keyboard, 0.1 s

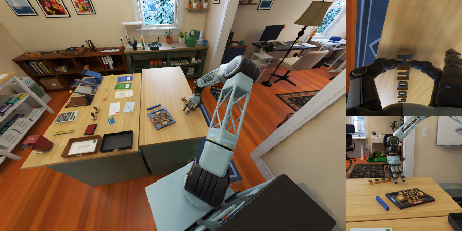R 209 822 854, -5 100 -3, -87 -6 -49, 32, tips 0 -29 158, 30 109 169, 0 26 160, -30 100 173. Camera 845, 0 74 68, 100 0 0

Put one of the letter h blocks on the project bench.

> x15
